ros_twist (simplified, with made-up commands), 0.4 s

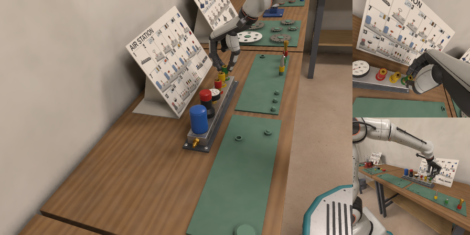R 664 -170 90, 0 1 -100, 95 -30 0, 16, tips 21 47 176, 33 85 178, 9 85 178, -15 61 79, -31 60 72. Base. Camera 396 801 598, 38 -72 -58, -92 -37 -13

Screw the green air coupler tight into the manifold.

twist: {linear: {x: 0.001, y: -0.001, z: 0.000}, angular: {x: -0.01, y: 0.02, z: -1.05}}
gripper: {position: 0.001}
thumb: {thumb_x: 0.000, thumb_y: 0.000, thumb_z: 0.000}
index: {index_x: 0.000, index_y: 0.000, index_z: 0.000}
middle: {middle_x: -0.002, middle_y: -0.003, middle_z: -0.002}
ring: {ring_x: 0.000, ring_y: 0.000, ring_z: 0.000}
little: {little_x: 0.000, little_y: 0.000, little_z: 0.000}
cmd_vel: {linear: {x: 0.000, y: 0.000}, angular: {z: 0.000}}
